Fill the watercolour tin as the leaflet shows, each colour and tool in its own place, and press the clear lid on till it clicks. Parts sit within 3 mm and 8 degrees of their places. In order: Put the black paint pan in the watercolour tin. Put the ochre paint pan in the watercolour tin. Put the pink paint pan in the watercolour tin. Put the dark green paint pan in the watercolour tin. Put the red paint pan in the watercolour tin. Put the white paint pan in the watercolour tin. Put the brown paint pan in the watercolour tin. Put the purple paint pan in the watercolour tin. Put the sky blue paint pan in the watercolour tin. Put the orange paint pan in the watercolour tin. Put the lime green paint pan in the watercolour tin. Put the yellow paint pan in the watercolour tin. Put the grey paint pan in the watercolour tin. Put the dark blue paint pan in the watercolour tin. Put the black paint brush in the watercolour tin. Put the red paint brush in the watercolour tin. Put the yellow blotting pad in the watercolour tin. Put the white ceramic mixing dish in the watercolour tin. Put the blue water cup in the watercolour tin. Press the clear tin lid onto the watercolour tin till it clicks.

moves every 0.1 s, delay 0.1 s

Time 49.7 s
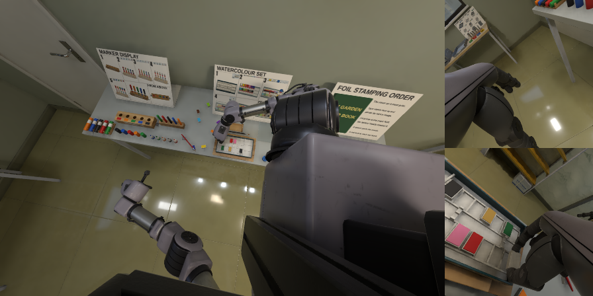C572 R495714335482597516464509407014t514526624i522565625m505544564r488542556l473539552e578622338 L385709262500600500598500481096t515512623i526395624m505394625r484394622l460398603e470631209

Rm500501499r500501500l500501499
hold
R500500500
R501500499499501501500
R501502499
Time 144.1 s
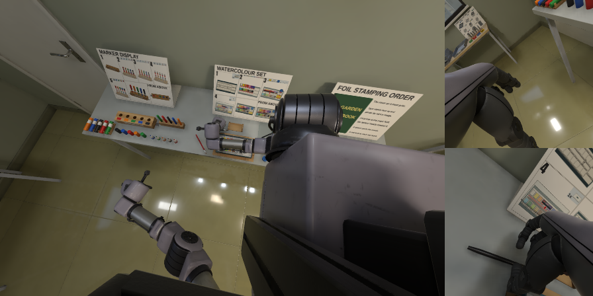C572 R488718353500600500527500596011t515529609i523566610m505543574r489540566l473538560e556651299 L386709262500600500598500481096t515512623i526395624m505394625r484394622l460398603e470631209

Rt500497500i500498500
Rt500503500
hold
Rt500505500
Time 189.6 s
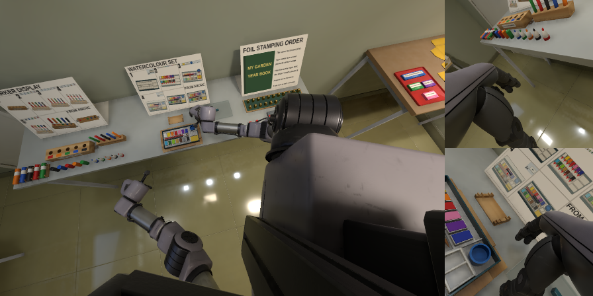C572 R464709366496600502436496577074t515505624i525592626m505595625r489540566l473538560e556644315 L390706262500600500598500481096t515512623i526395624m505394625r484394622l460398603e474628208

R539499534499519498500t500511500i499493500m500490500
R538499532499518498500t500511500i499490500m500490500
R534500528499516498500t500510500i499490500m500489500
R527500523499513498500i499489500m500489500
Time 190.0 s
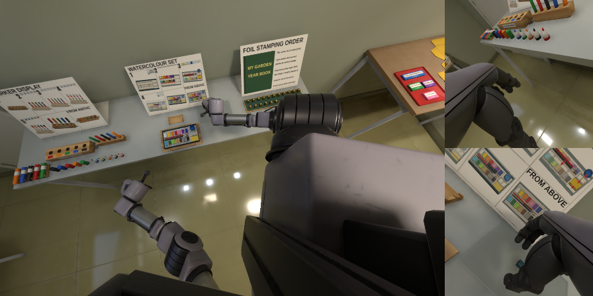C572 R481708380498600500460499592050t515518624i524585625m505582625r489540566l473538560e564637325 L390706262500600500598500481096t515512623i526395624m505394625r484394622l460398603e474628208

R514500512500507499500t500502500i499489500m500490500
R505500504t500502500i499493500m500495500
Ri500495500m500497500
Ri500499500
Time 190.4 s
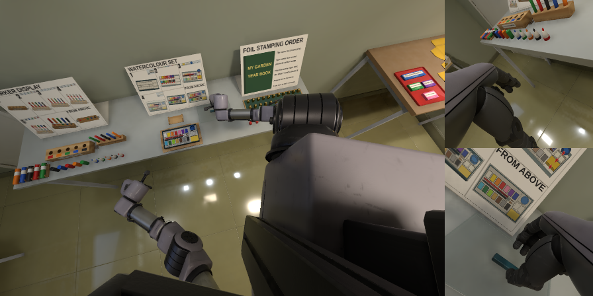C572 R489708386500600500472500596032t515524624i523572625m505570625r489540566l473538560e567634329 L390706262500600500598500481096t515512623i526395624m505394625r484394622l460398603e474628208

Rt501507498i500496499m500495499r500500499l500500499
Rt500502500i500497500m500497500r500500501l500499500
Rt500503500i500498500m500499500r500500501l500499500
Rt500507499i500496500m500497499r500500498l500500498
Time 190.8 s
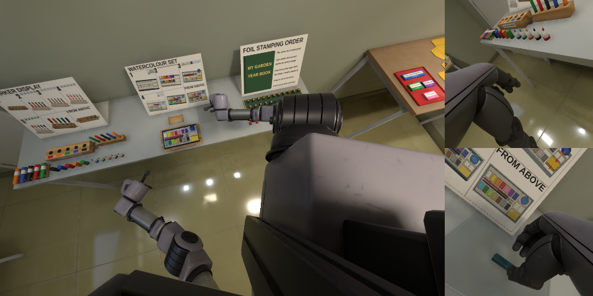C572 R489708386500600500471500596023t515529624i522568625m505566625r489540566l473537559e567634329 L390706262500600500598500481096t515512623i526395624m505394625r484394622l460398603e474628208

Rt500499500i500501500m500500501r500500499l500501500
Ri500499500m500501500
Ri500501500r500500501
Rr500500501
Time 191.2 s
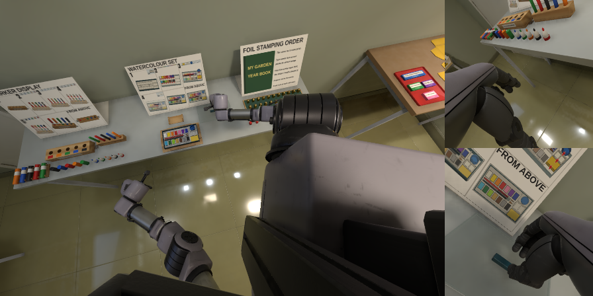C572 R489708386500600500471500596022t515529624i522567625m505566625r489540565l473538559e567634329 L390706262500600500598500481096t515512623i526395624m505394625r484394622l460398603e474628208

hold
hold
R500508499
R500516499500501500500
R500516499
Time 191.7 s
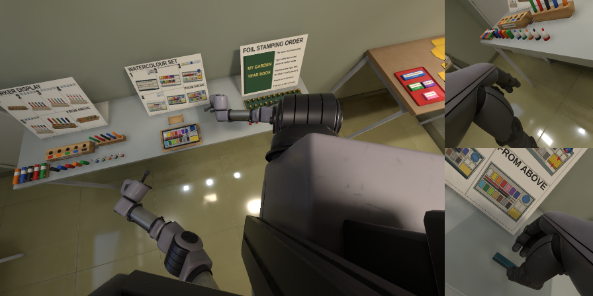C571 R489710386500600500472500596024t515528624i522567625m505567625r489540566l473538559e566635328 L390706262500600500598500481096t515512623i526395624m505394625r484394622l460398603e474628208

R500512500
R501507500
R501504500
hold
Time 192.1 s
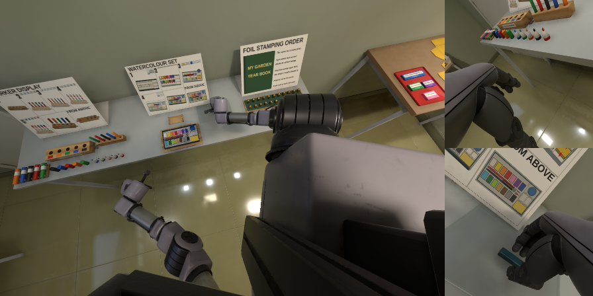C572 R489715386500600500472500596024t515528624i522567625m505567625r489540566l473538559e563637325 L390706262500600500598500481096t515512623i526395624m505394625r484394622l460398603e474628208

hold
Rt500501500i500499500m500499500
Rt500504500i500496500m500496500
hold
Rt500504500i500496500m500496500
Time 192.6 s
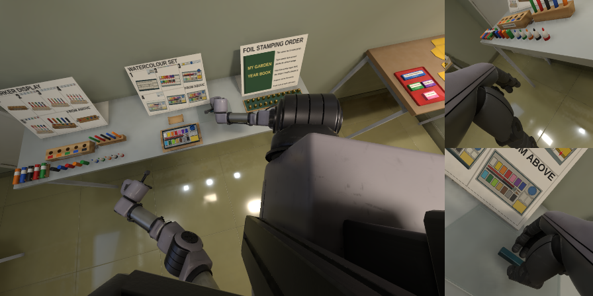C572 R489715386500600500472500596019t515530624i522564625m505564625r489540566l473538559e563637325 L390706262500600500598500481096t515512623i526395624m505394625r484394622l460398603e474628208

Rt500503500i500496500m500496500
Rt500503500i500496500m500496500
Rt500503500i500496500m500496500
Rt500503500i500495500m500496500
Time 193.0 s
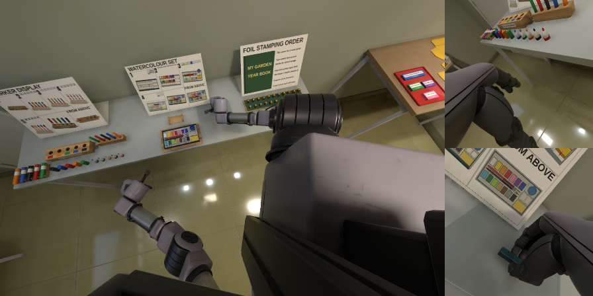C572 R489715386500600500472500596011t515534624i522560625m505559625r489540566l473538559e563637325 L390706262500600500598500481096t515512623i526395624m505394625r484394622l460398603e474628208

Rt500499500i500499500m500501500
Rt501506498i500498499m500498499r500500499l500500499
Rt501513496i500495498m500495498r500500497l500500497
Rt502517494i499492497m500493496
Rt501515495r500500497l500500498
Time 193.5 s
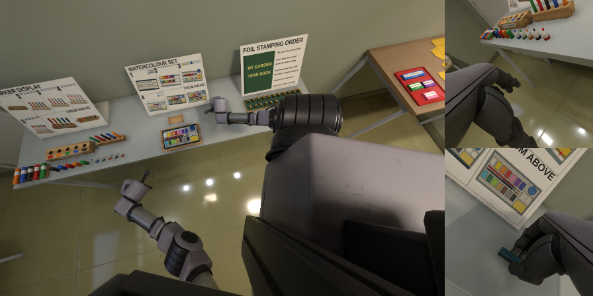C572 R489715386500600500472500596008t515535624i521559625m505558625r489540564l473538557e563637325 L390706262500600500598500481096t515512623i526395624m505394625r484394622l460398603e474628208

R500499500t502515495i499491497m500492497r500500497l500500498
R500496500l500500498
R499491499r500500497l500500498
R495481496l500501498
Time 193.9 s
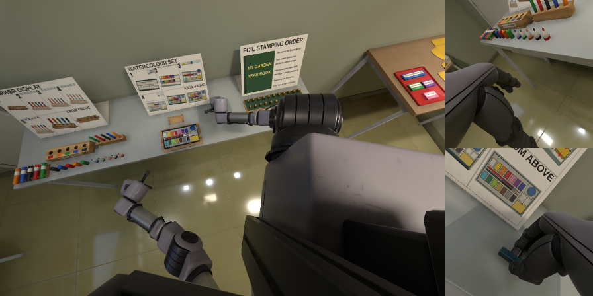C572 R489714386500600500472500596007t515536624i521558625m505557625r489540561l473538555e564637326 L390706262500600500598500481096t515512623i526395624m505394625r484394622l460398603e474628208

R489472491r500501497l500501498
R476476481499500500500
R465486470r500501498l500501498
R459494463499499500500
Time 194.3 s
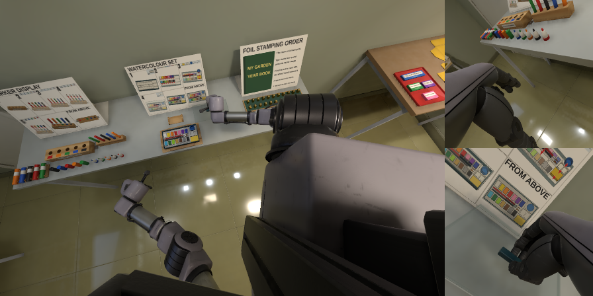C571 R482705380500600500472500596007t515536624i521558625m505557625r488541557l473539553e564636326 L390706262500600500598500481096t515512623i526395624m505394625r484394622l460398603e474628208

R459498463499499500500
R459499465r500501499l500501499
R458500464499500501500
R458500464
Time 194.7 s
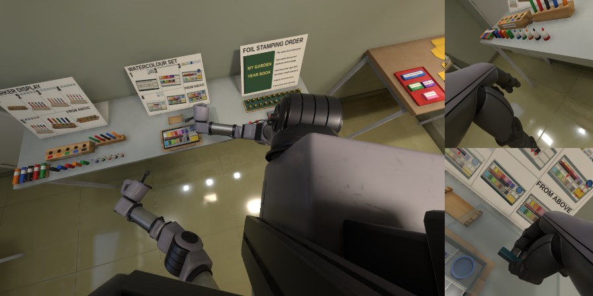C572 R464704364500600498472501596007t515536624i521558625m505557625r488542556l472540551e549646312 L390706262500600500598500481096t515512623i526395624m505394625r484394622l460398603e474628208

R459500464499499501500
R459500464
R460502465
R465505469499500501500
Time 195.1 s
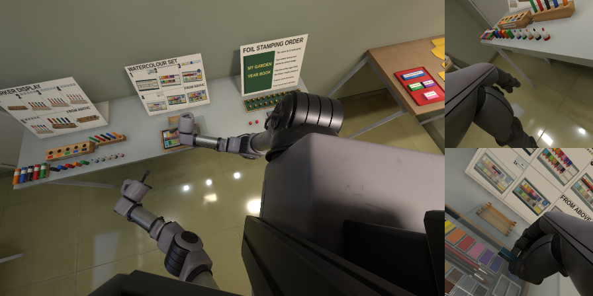C572 R446704348499600497471502596007t515536624i521558625m505557625r488542556l472540551e532649298 L390706262500600500598500481096t515512623i526395624m505394625r484394622l460398603e474628208

R474507477
R487505489
R496502497
hold
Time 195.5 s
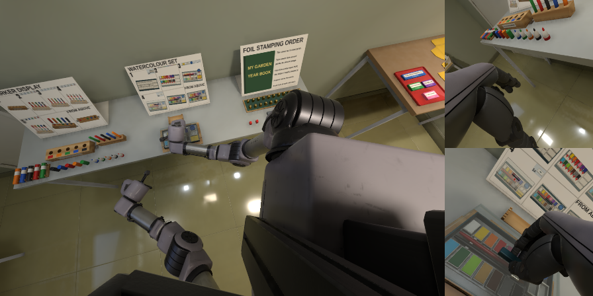C572 R436706340498600497471503596007t515536624i521558625m505557625r488542556l472540551e521648290 L390706262500600500598500481096t515512623i526395624m505394625r484394622l460398603e474628208

hold
hold
R501501501
R501505501
R501508501
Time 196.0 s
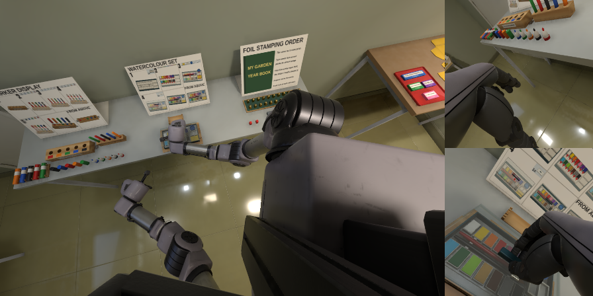C572 R437706340498600497471503596007t515536624i521558625m505557625r488542556l472540551e522648290 L390706262500600500598500481096t515512623i526395624m505394625r484394622l460398603e474628208

R500507500
R500505500
R499503497
R498501496
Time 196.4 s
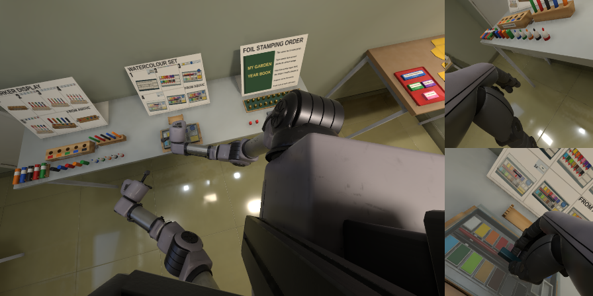C572 R437710340498600496471503596007t515536624i521558625m505557625r488542556l472540551e521648290 L390706262500600500598500481096t515512623i526395624m505394625r484394622l460398603e474628208

R498501497501500499500
R499502499502500498500
R500502500502500498500
hold
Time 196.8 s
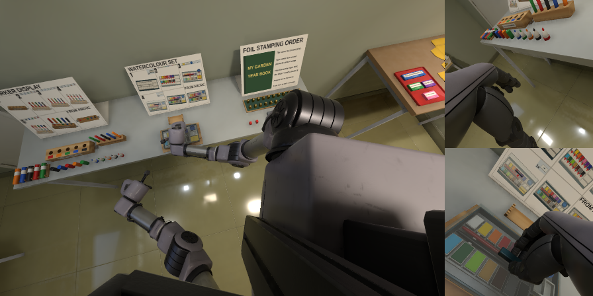C572 R436710339499600498471502596007t515535624i521558625m505557625r488542556l472540551e520648289 L390706262500600500598500481096t515512623i526395624m505394625r484394622l460398603e474628208

R501501501501500500500
hold
hold
hold
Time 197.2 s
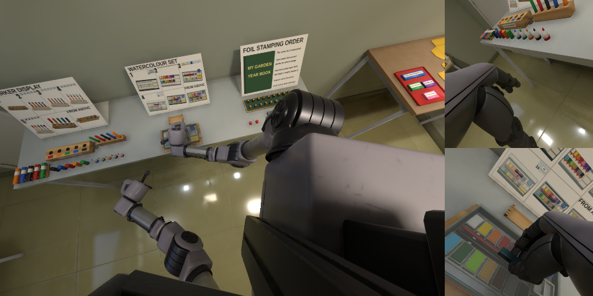C572 R436710339500600500471500596007t515535624i521558625m505557625r488542556l472540551e520648288 L390706262500600500598500481096t515512623i526395624m505394625r484394622l460398603e474628208

R501504500
R501508500t500516494r500501500
R501510500
R502513499
R502513499t502517494
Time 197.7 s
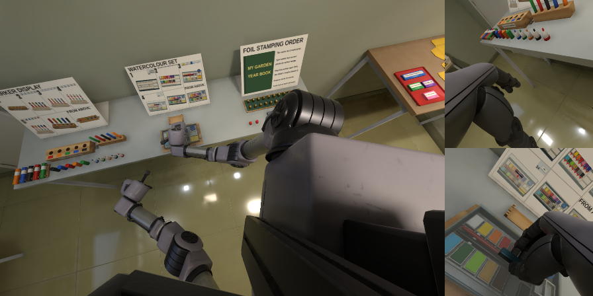C572 R436711340499600500471500596007t515535624i521557625m505556624r488543556l472540551e520648288 L390706262500600500598500481096t515512623i526395624m505394625r484394622l460398603e474628208

R503514499
hold
R503513499
R503508499
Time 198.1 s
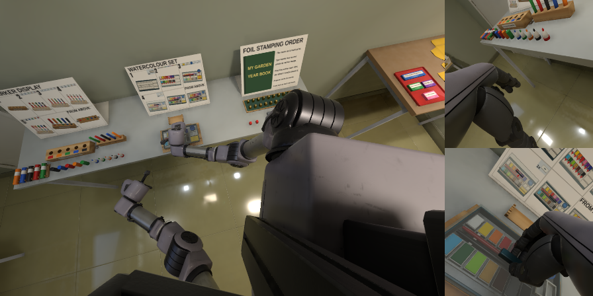C571 R436711340499600499471500596007t514534623i521556625m505555624r488543556l472540551e519648289 L390706262500600500598500481096t515512623i526395624m505394625r484394622l460398603e474628208

R503502499
R503499499
R502496499
R501496500t501515495m500493496
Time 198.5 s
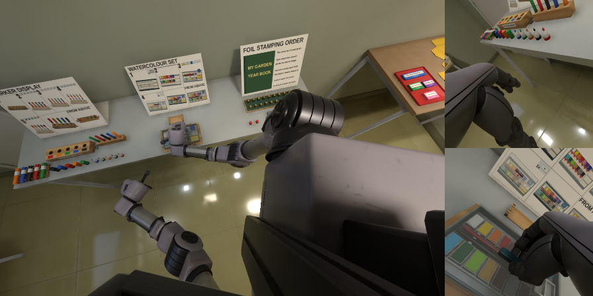C572 R436711339500600499471501596007t515535623i521558625m505557625r488543556l472540551e520648289 L390706262500600500598500481096t515512623i526395624m505394625r484394622l460398603e474629208

hold
hold
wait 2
R500500500t501511497i499493498m500494498
R501501500t500504499i500498499m500498499
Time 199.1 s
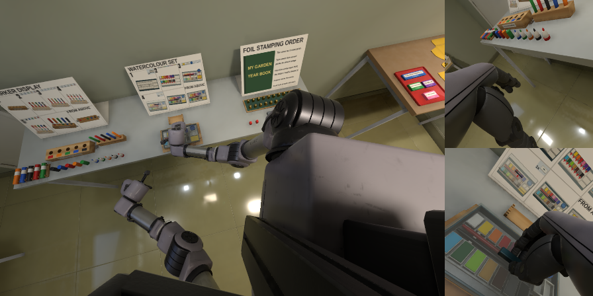C572 R437710339500600500471500596007t515535624i521558625m505557625r488543556l472540551e520648288 L390706262500600500598500481096t515512623i526395624m505394625r484394622l460398603e474629208

Rt500499500i500501500m500501500
R501499501
Rt500499500
Ri500501500m500501500
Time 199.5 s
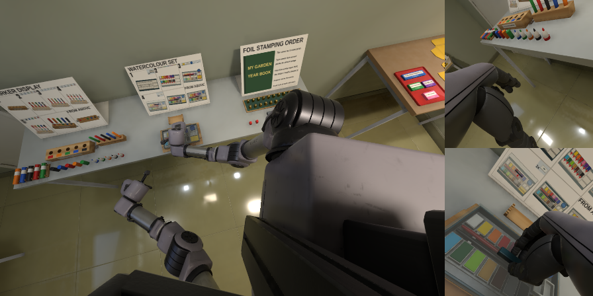C572 R437711339500600500471500596011t515533624i522559625m505558625r488543556l472540551e520648288 L390706262500600500598500481096t515512623i526395624m505394625r484394622l460398603e474629208

Rt500497500i500503500m500503500
Rt500495500i501506500m500506500r500499503l500499502
Rt500495500r500498506l501498505
Rt500498500r500497507l501498506
R500498500m500502500r500498506l500498505
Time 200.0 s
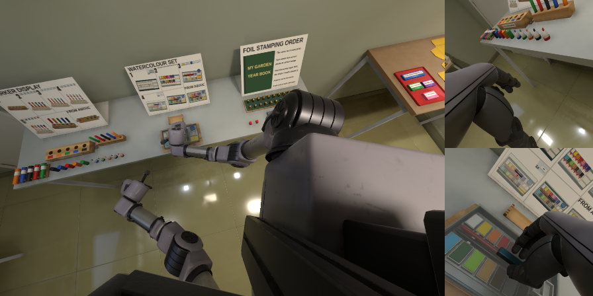C572 R437710340500600500471500596020t515529624i522564625m505564625r488542559l472539553e520648288 L390706262500600500598500481096t515512623i526395624m505394625r484394622l460398603e474628208

R500489500m500501500r500499504l500499504
R500478500t500499500i500502500m500502500
R499468499t500495500i500505500m500505500
R499462499t500492500i501508500m500508500r500500501
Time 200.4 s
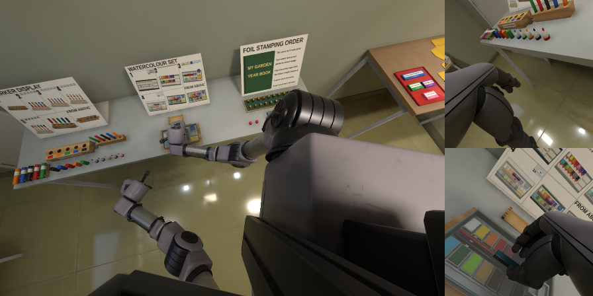C572 R437706340500600500471500596022t515528624i522566625m505566625r489540565l473537559e521648288 L390706262500600500598500481096t515512623i526395624m505394625r484394622l460398603e474628208

R500466500t500492500m500507500
R500475500
R500486500
Ri500501500
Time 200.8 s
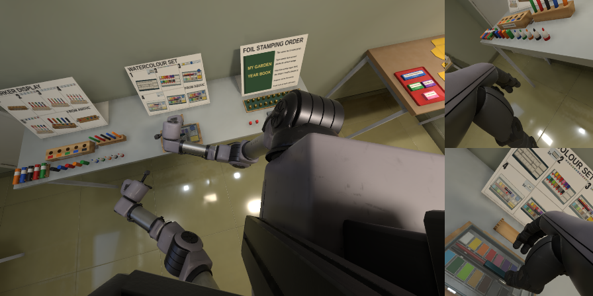C572 R437691339500600500471500596039t515520624i523574625m505574625r489540566l473537559e521648288 L390706262500600500598500481096t515512623i526395624m505394625r484394622l460398603e474628208

hold
hold
hold
hold
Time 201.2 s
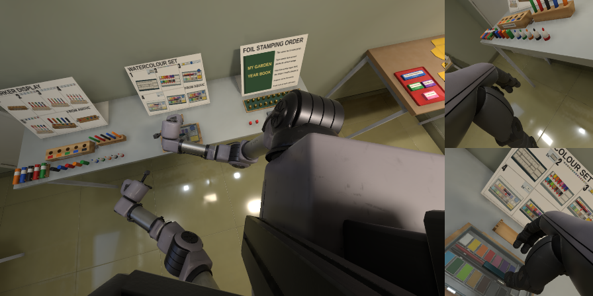C572 R437690339500600500471500596040t515519624i523574625m505574625r489540566l473537559e521648288 L390706262500600500598500481096t515512623i526395624m505394625r484394622l460398603e474628208

hold
hold
hold
hold
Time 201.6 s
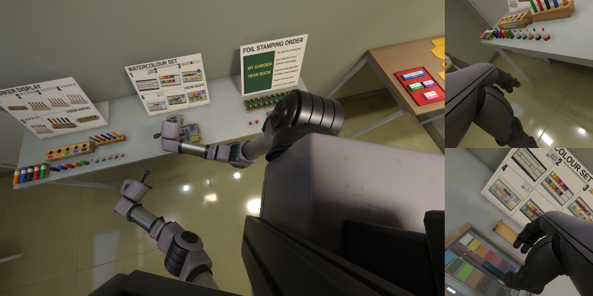C572 R437690339500600500471500596040t515519624i523574625m505574625r489540566l473537559e521648288 L390706262500600500598500481096t515512623i526395624m505394625r484394622l460398603e474628208

done
